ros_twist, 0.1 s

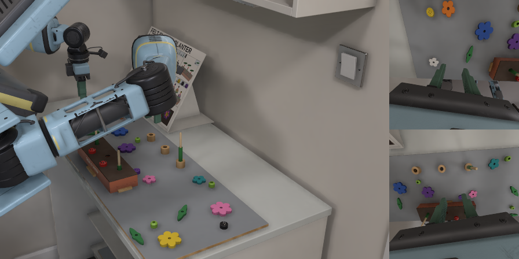R 570 -64 167, 0 0 -100, 0 -100 0, 36. L 530 285 133, 0 0 -100, -34 -94 0, 40. Base. Camera -214 -1161 784, 59 68 -44, 76 -65 1

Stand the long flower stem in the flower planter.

right_twist: {linear: {x: 0.108, y: -0.152, z: -0.005}, angular: {x: 0.00, y: 0.00, z: 0.00}}
right_gripper: {position: 0.036}
left_twist: {linear: {x: 0.000, y: 0.000, z: 0.000}, angular: {x: 0.00, y: 0.00, z: 0.00}}
left_gripper: {position: 0.040}
cmd_vel: {linear: {x: 0.000, y: 0.000}, angular: {z: 0.00}}
